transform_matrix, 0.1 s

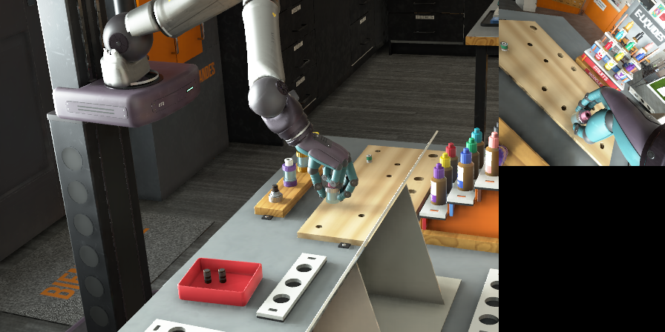R 626 -134 42, -3 3 -100, 95 31 -2, 20, tips 15 29 124, 24 64 125, 6 65 125, -10 43 56, -22 42 51. Base. Camera 1266 -1505 733, -48 79 -38, 87 49 -8
matrix: -0.310 0.950 -0.026 0.626 0.950 0.311 0.026 -0.134 0.033 -0.017 -0.999 0.042; gripper: 0.020; thumb: 0.015 0.029 0.124; index: 0.024 0.064 0.125; middle: 0.006 0.065 0.125; ring: -0.010 0.043 0.056; little: -0.022 0.042 0.051
base: 0.000 0.000 0.000

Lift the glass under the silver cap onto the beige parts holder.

matrix: -0.310 0.950 -0.021 0.628 0.950 0.311 0.020 -0.134 0.025 -0.013 -1.000 0.033; gripper: 0.005; thumb: 0.017 0.045 0.119; index: 0.023 0.057 0.123; middle: 0.006 0.058 0.123; ring: -0.010 0.044 0.055
